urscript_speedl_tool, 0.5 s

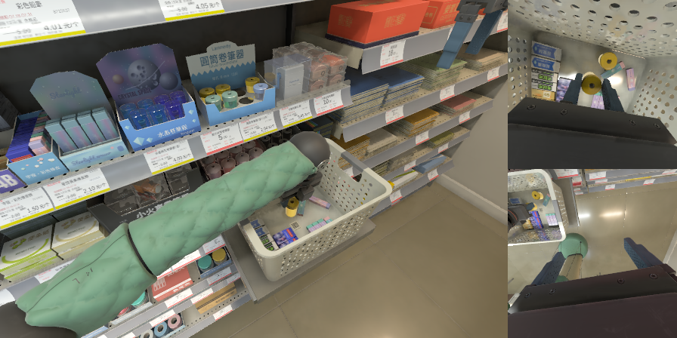R 391 157 469, 0 100 0, 82 0 58, 110. L 80 501 402, -7 98 21, 89 -3 46, 36. Camera 1533, -3 69 73, 100 5 0

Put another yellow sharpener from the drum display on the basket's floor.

speedl(in_tool([0.000, 0.001, 0.000, 0.00, 0.00, 0.00]), a=5) # right
rq_move(0) # right
speedl(in_tool([-0.019, -0.004, 0.076, -0.02, 0.01, -0.01]), a=5) # left
rq_move(173) # left
